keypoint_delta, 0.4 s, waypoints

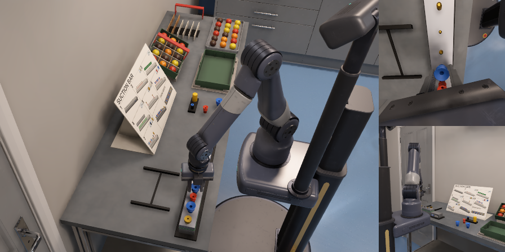R 74 1128 812, -1 100 -1, 100 1 6, 32. Base. Camera 1213, 3 71 71, 100 -5 0

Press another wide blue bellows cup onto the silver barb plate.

R500499499479499501523499503 B500500500
